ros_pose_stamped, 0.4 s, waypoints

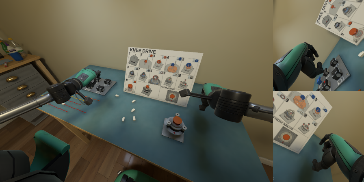R 510 -130 118, 33 -9 -94, 94 -8 34, 39, tips 15 10 115, 15 84 116, 6 43 74, -10 40 66, -21 39 59. L 457 435 140, 63 34 -70, -78 24 -58, 9, tips 18 -30 107, 18 -64 108, 6 -44 74, -10 -40 66, -21 -39 59. Base. Head 22 36. Camera 136 33 451, 67 30 -68, 37 -93 -5
right_pose: {position: {x: 0.5102, y: -0.1299, z: 0.1183}, orientation: {x: 0.730, y: 0.661, z: 0.094, w: 0.147}}
right_gripper: {position: 0.0387}
right_thumb: {thumb_x: 0.0152, thumb_y: 0.0100, thumb_z: 0.1154}
right_index: {index_x: 0.0148, index_y: 0.0840, index_z: 0.1164}
right_middle: {middle_x: 0.0064, middle_y: 0.0434, middle_z: 0.0738}
right_ring: {ring_x: -0.0099, ring_y: 0.0398, ring_z: 0.0657}
right_little: {little_x: -0.0211, little_y: 0.0389, little_z: 0.0590}
left_pose: {position: {x: 0.4573, y: 0.4353, z: 0.1404}, orientation: {x: -0.609, y: 0.694, z: -0.086, w: 0.375}}
left_gripper: {position: 0.0089}
left_thumb: {thumb_x: 0.0176, thumb_y: -0.0299, thumb_z: 0.1067}
left_index: {index_x: 0.0176, index_y: -0.0639, index_z: 0.1080}
left_middle: {middle_x: 0.0057, middle_y: -0.0438, middle_z: 0.0741}
left_ring: {ring_x: -0.0102, ring_y: -0.0403, ring_z: 0.0661}
left_little: {little_x: -0.0215, little_y: -0.0388, little_z: 0.0594}
base: {forward: 0.0000, left: 0.0000, turn_left: 0.000}
head: {pan: 0.384, tilt: 0.627}

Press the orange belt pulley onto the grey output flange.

right_pose: {position: {x: 0.5500, y: -0.2444, z: 0.1288}, orientation: {x: 0.654, y: 0.655, z: 0.176, w: 0.335}}
right_gripper: {position: 0.0389}
right_thumb: {thumb_x: 0.0148, thumb_y: 0.0102, thumb_z: 0.1152}
right_index: {index_x: 0.0148, index_y: 0.0843, index_z: 0.1164}
right_middle: {middle_x: 0.0065, middle_y: 0.0434, middle_z: 0.0739}
right_ring: {ring_x: -0.0100, ring_y: 0.0397, ring_z: 0.0660}
right_little: {little_x: -0.0208, little_y: 0.0389, little_z: 0.0590}
left_pose: {position: {x: 0.4572, y: 0.4351, z: 0.1407}, orientation: {x: -0.609, y: 0.694, z: -0.086, w: 0.375}}
left_gripper: {position: 0.0087}
left_thumb: {thumb_x: 0.0182, thumb_y: -0.0298, thumb_z: 0.1066}
left_index: {index_x: 0.0176, index_y: -0.0641, index_z: 0.1080}
left_middle: {middle_x: 0.0057, middle_y: -0.0438, middle_z: 0.0742}
left_ring: {ring_x: -0.0104, ring_y: -0.0405, ring_z: 0.0655}
left_little: {little_x: -0.0212, little_y: -0.0389, little_z: 0.0591}
